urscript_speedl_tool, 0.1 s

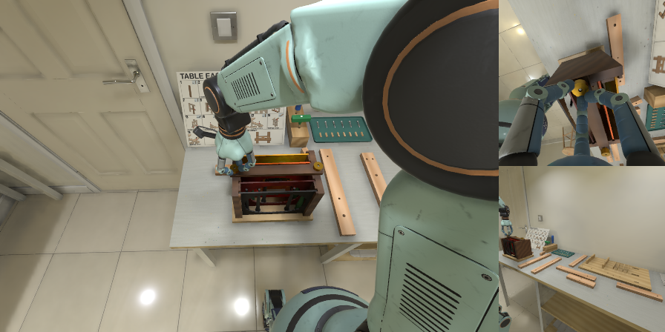R -39 509 330, 0 100 0, 72 0 70, 17, tips 0 -21 148, 0 14 141, -12 8 145. Base. Camera 742, 0 84 55, 100 0 0

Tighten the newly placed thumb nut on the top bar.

speedl(in_tool([0.000, 0.000, 0.000, 0.02, 0.02, 0.25]), a=5)
rq_move(252)
set_thumb([-0.010, 0.002, -0.008])
set_index([0.000, 0.000, 0.000])
set_middle([0.000, 0.000, 0.000])
set_base([0.000, 0.000, 0.00])
